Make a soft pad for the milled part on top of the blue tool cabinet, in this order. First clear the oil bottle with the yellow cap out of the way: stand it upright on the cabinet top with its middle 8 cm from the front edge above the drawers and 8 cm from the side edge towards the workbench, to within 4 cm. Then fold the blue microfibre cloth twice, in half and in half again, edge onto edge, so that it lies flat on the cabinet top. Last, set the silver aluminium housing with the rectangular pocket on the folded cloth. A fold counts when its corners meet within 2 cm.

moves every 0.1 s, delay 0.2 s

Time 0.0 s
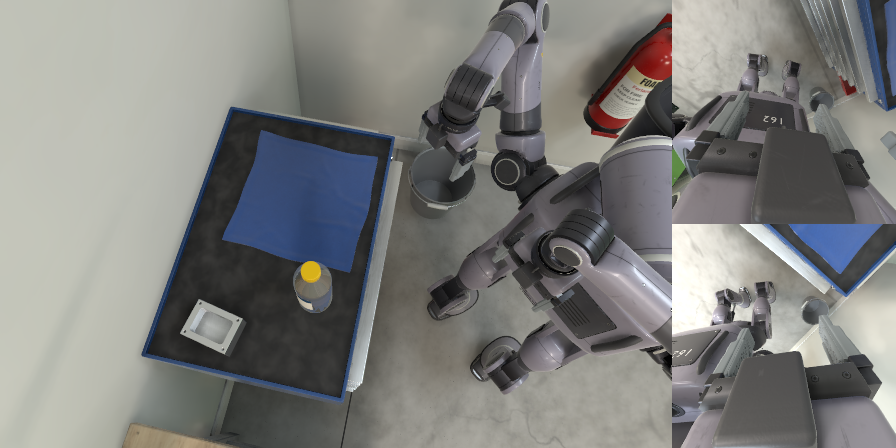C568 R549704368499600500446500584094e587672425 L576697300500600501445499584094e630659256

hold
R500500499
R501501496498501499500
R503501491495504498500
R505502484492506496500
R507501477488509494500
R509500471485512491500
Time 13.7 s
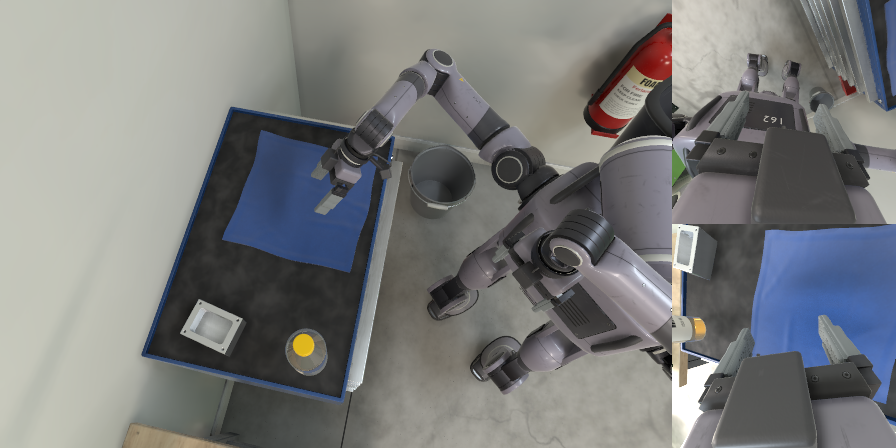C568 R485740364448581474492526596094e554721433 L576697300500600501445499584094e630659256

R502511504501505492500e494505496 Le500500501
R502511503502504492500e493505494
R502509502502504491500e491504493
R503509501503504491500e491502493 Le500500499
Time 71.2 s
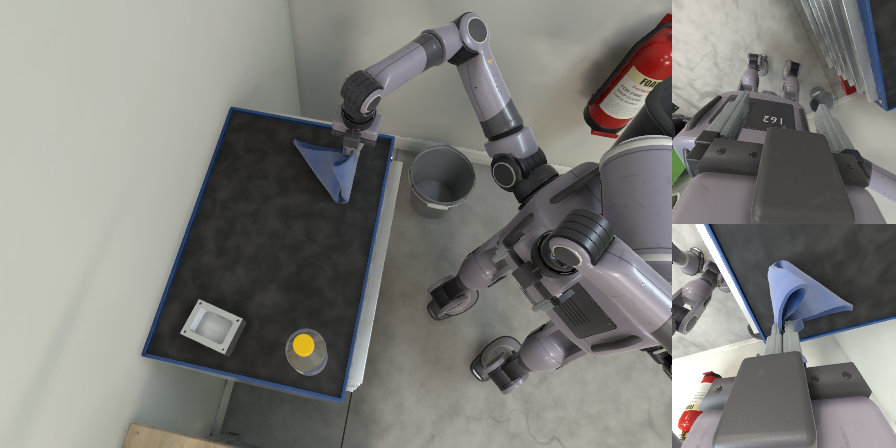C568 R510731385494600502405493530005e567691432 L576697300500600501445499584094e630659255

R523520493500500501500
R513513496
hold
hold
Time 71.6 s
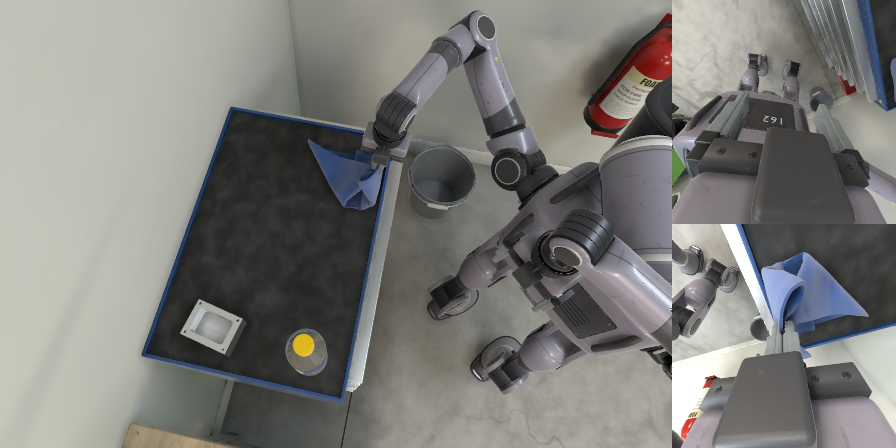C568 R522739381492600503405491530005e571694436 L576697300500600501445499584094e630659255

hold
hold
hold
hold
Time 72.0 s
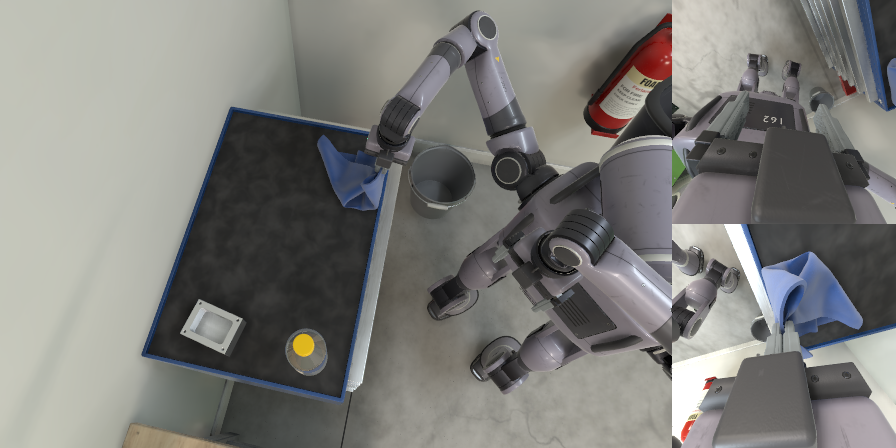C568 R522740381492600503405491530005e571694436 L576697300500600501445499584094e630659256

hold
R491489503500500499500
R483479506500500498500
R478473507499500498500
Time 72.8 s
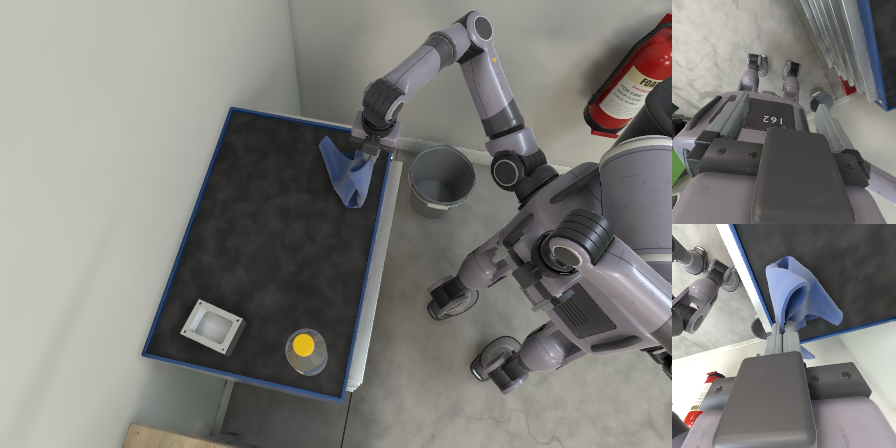C568 R513728384496600501405496530005e566689431 L576697301500600501445499584094e630659256

R484471503499500499500e496479482
R485471503499500499500e499474479
R485471503e498475477
R486473502500500499500e495481478
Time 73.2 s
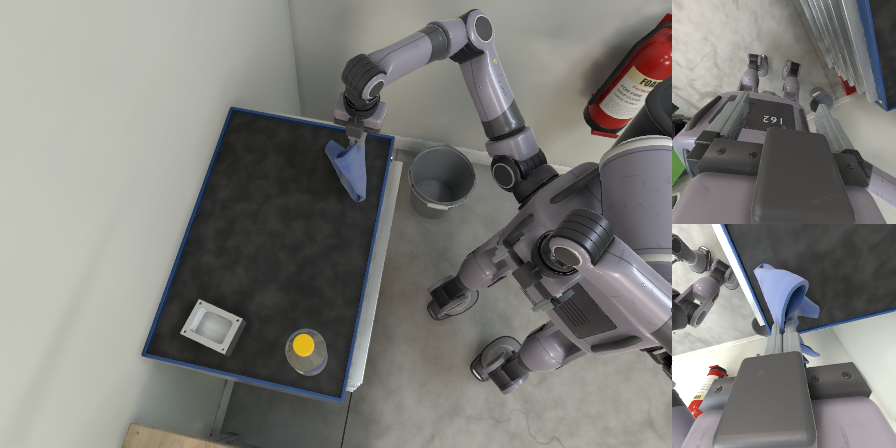C568 R506716386498600501405498530005e564680423 L576697301500600501445499584094e630659256

R488477502
R493486501
hold
hold
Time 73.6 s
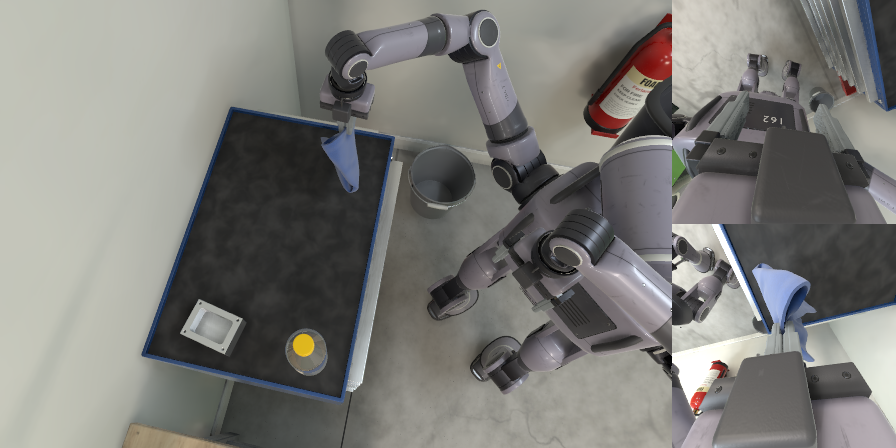C568 R500705387499600501405499530005e562674415 L576697300500600501445499584094e630659256

hold
R500500500499500499500
hold
hold
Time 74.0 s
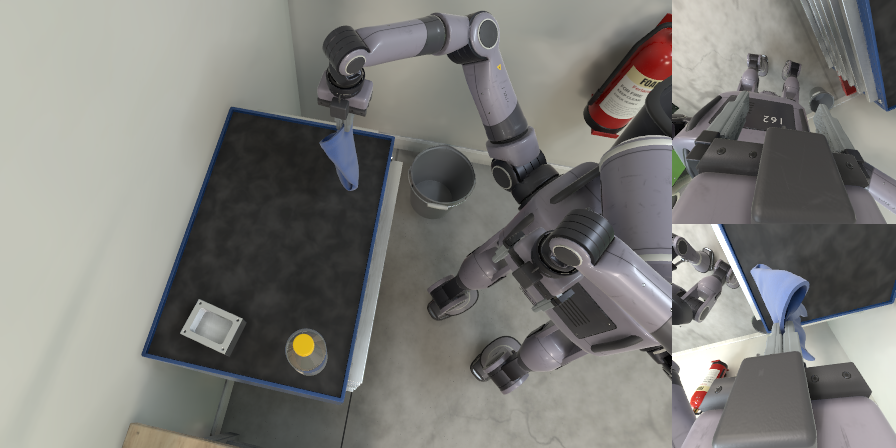C568 R500705387499600501405499530005e562674415 L576697300500600501445499584094e630659255

hold
hold
hold
hold
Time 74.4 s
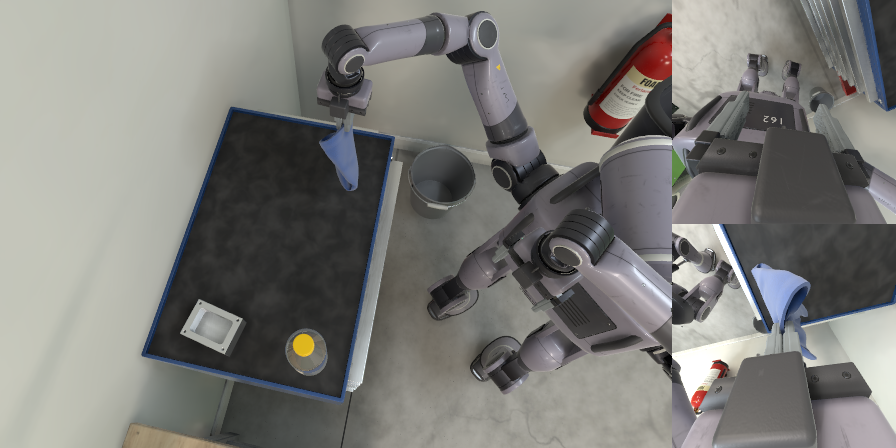C568 R500705387500600500405500530005e562674415 L576697300500600501445499584094e630659255

hold
hold
hold
hold
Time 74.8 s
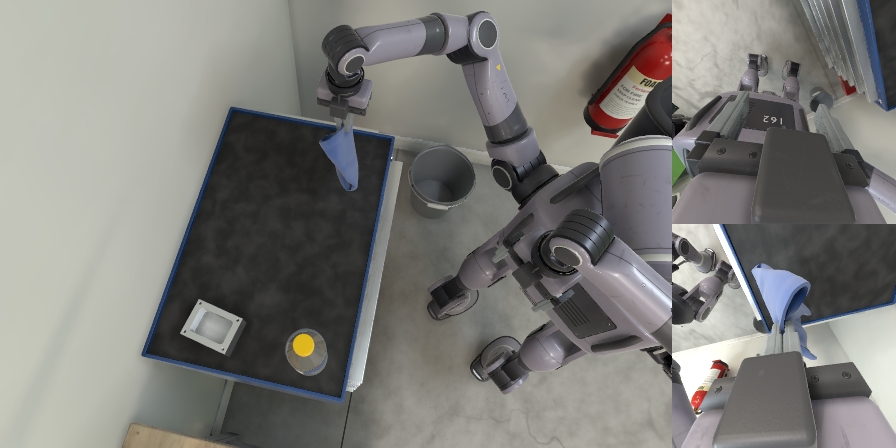C568 R500705387500600500405500530005e562674415 L576697300500600501445499584094e630659255

hold
hold
hold
hold
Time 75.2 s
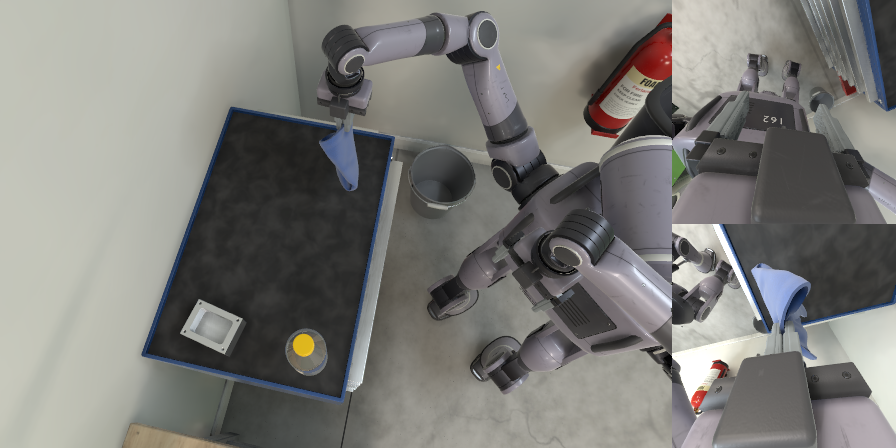C568 R500705387500600500405500530005e562674415 L576697300500600501445499584094e630659255

hold
hold
hold
R486500494501500501500
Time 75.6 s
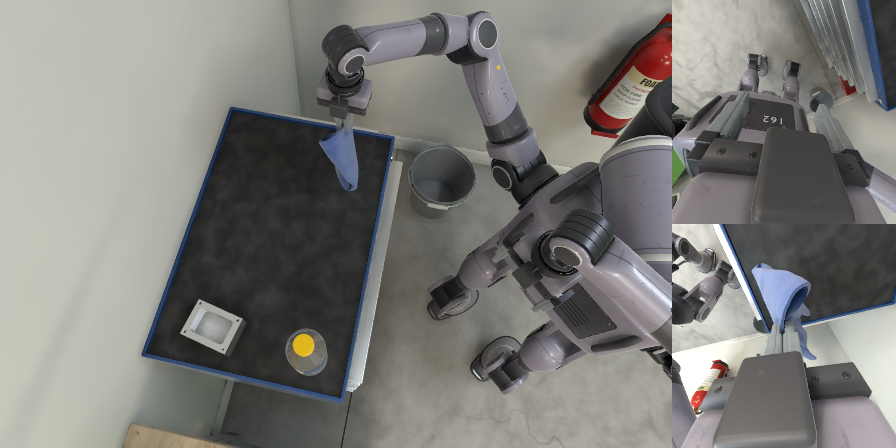C568 R500705387500600500405500530005e562674415 L576697300500600501445499584094e630659255

R471500487501500503500
R463501482501500504500
R463501482501500505500
R463501483501500505500
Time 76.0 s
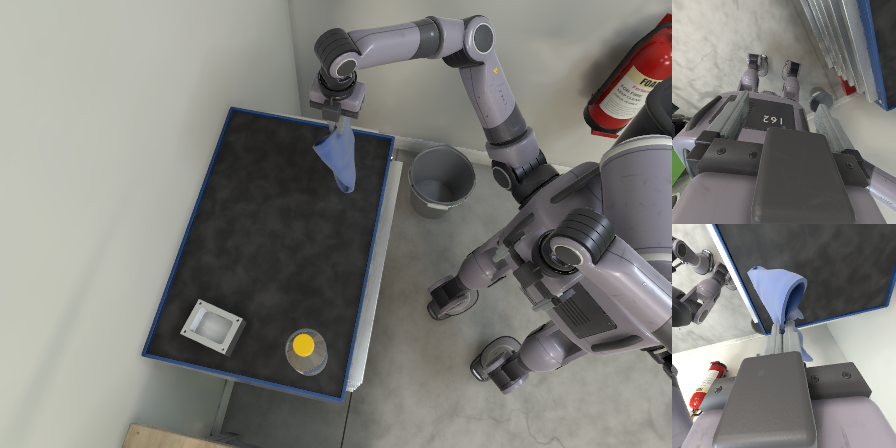C568 R493705384498600501405498530005e556673408 L576697300500600501445499584094e630659256

R463501482501500505500
R464502482501500506500
R467502482501500508500
R469502483501500509500e485509480
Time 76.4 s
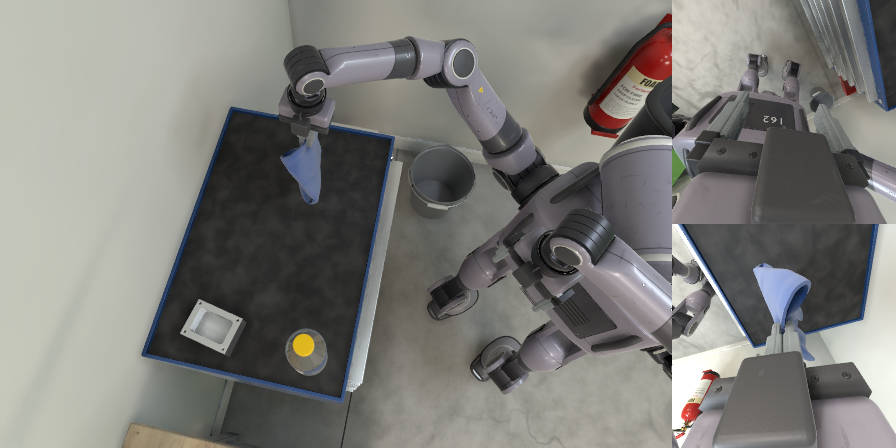C568 R477705377492600503405491530005e546674394 L576697300500600501445499584094e630659256

R469503482501500510500e485511483
R470505483501500510500e487511483
R472506484501500509500e490509482
R481510490500500504500
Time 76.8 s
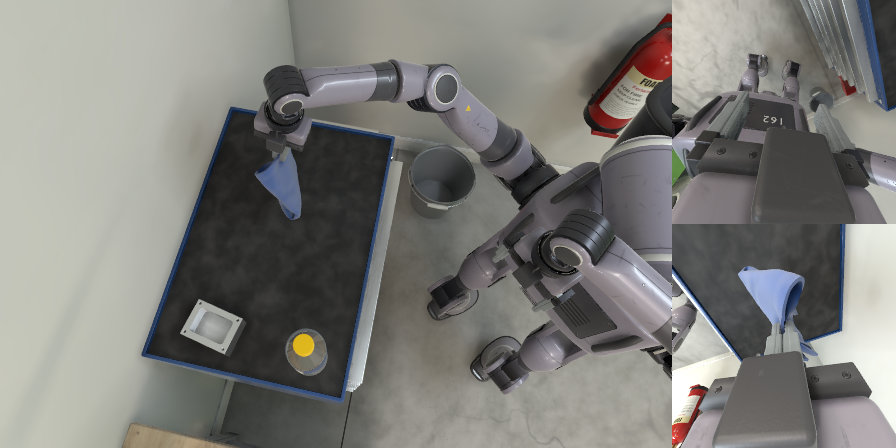C568 R464707370480598504407480530005e539678385 L576697301500600501445499584094e630659255

R490515497500500499500
R498521504500500495500
R503522507500500494500
R506521511500499494500
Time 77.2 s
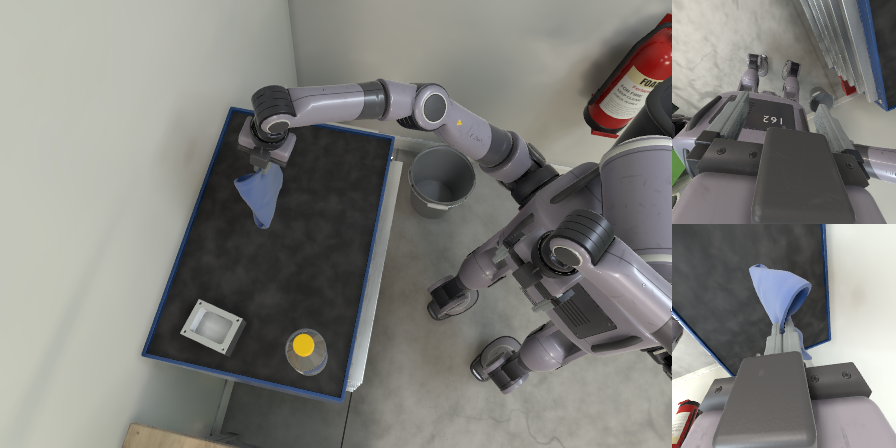C568 R457712366477597505408476530005e536683381 L576697301500600501445499584094e630659255

R508518514500500495500
R510516517500500496500
R511514519499500496500
R511512520499500496500
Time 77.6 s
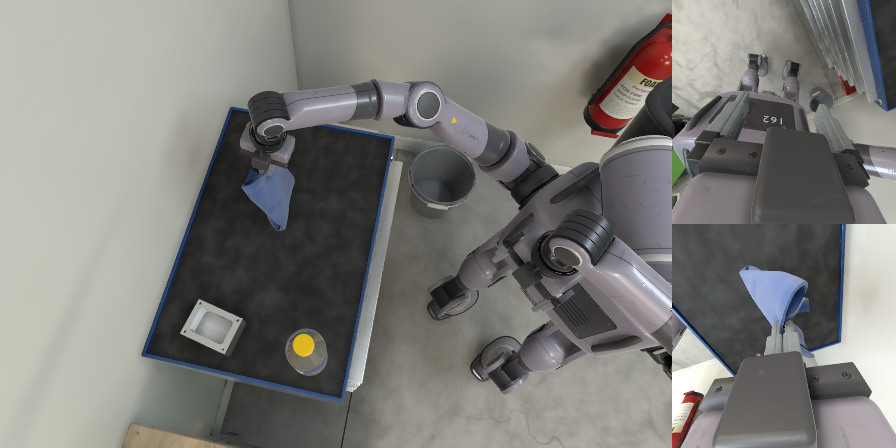C568 R460720371485599505406484530005e536684388 L576697300500600501445499584094e630659255

R511511520499500497500
R512510520499500497500
R513508521499500497500
R514507521499500497500
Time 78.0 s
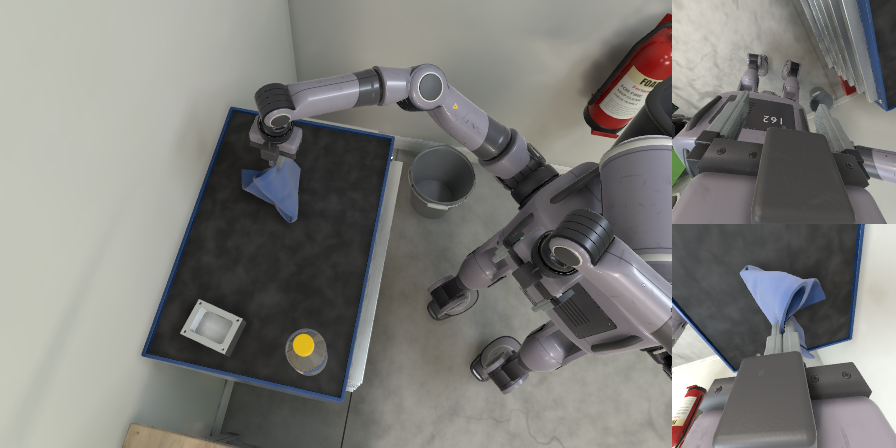C568 R464726379489599503405488530005e539685398 L576697300500600501445499584094e630659255

R515506521499500497500e511499519
R515506521500500497500
R513504518500500497500
R508503511
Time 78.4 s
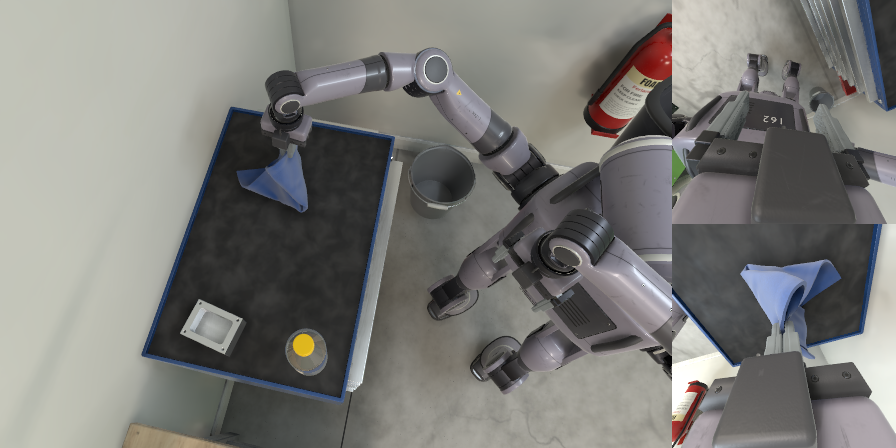C568 R470729388493600502405492530005e543685407 L576697301500600501445499584094e630659255

R503501504
R501500500500500499500
hold
R500500500
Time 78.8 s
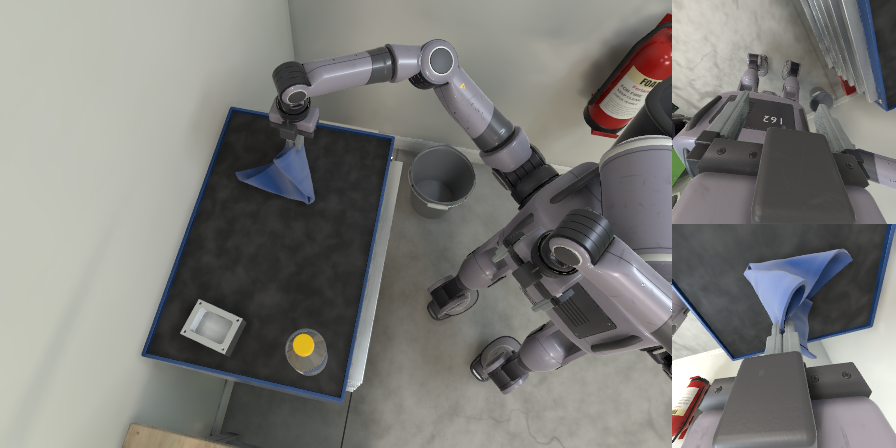C568 R473730392495600502405494530005e545686410 L576697300500600501445499584094e630659255

hold
hold
hold
hold
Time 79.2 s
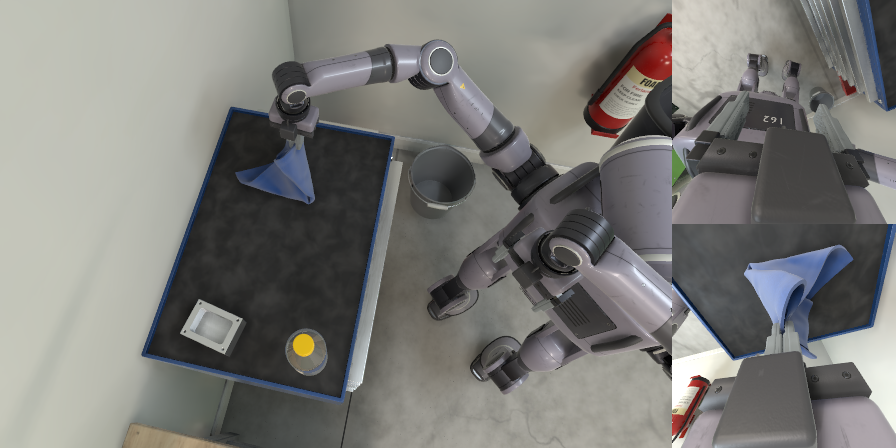C568 R473730392495600502405495530005e545686410 L576697300500600501445499584094e630659256

hold
R496497492
R493495484
R491495480
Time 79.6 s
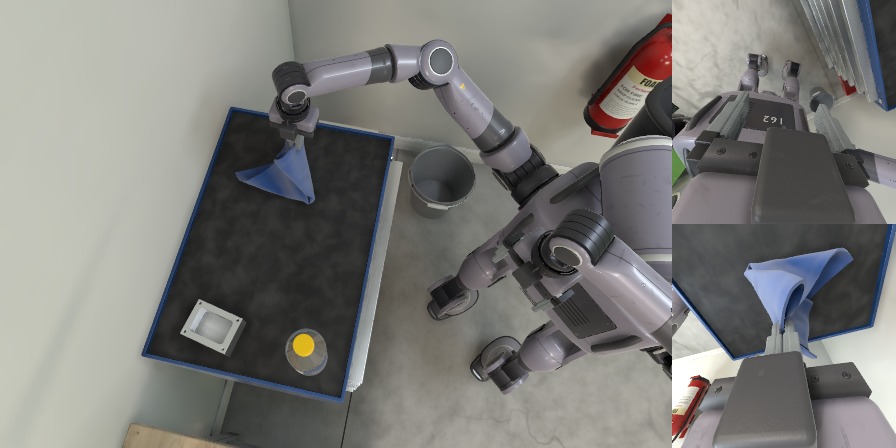C568 R473730392495600502405495530005e544686408 L576697301500600501445499584094e630659256

R492497480
R493499480
R495502479
R496504479
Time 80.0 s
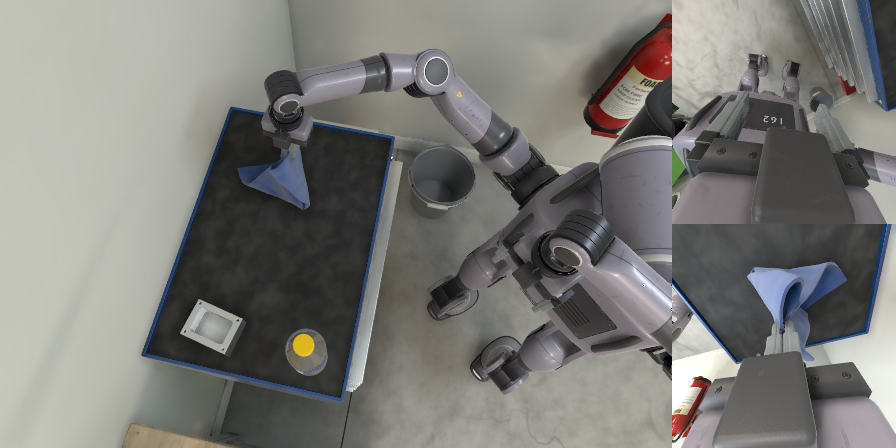C568 R469728384495600502405495530005e540685401 L576697301500600501445499584094e630659256

R497504482
R498502489
hold
hold
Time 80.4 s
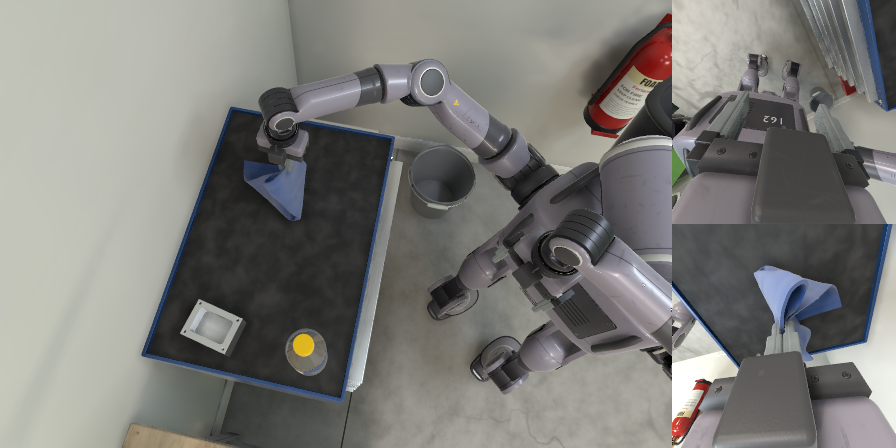C568 R468729376495600502405495530005e538685396 L576697300500600501445499584094e630659256

R500500500
hold
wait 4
R514502499500499500500
R528505498500498500500
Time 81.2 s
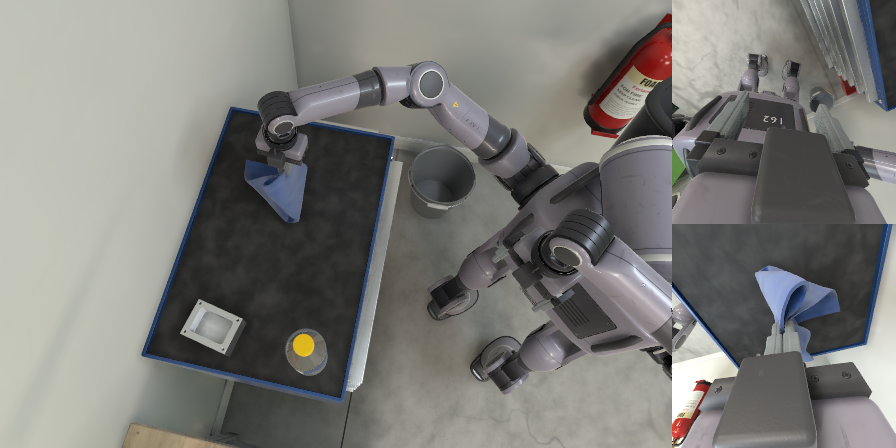C568 R467729376495600502405494530005e538685396 L576697300500600501445499584094e630659255

R535507497499497501500
R536509496
R536513496500498501500
R535516496501499501500e518504526
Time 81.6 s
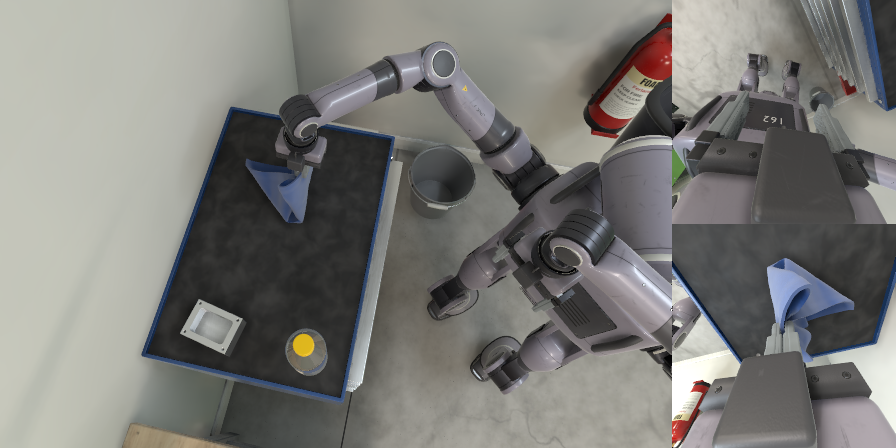C568 R480732374493600501404493527005e546684409 L576697300500600501445499584094e630659255

R534520496501500502500
R532522496501500502500
R529525497500499502500
R525526497500500502500
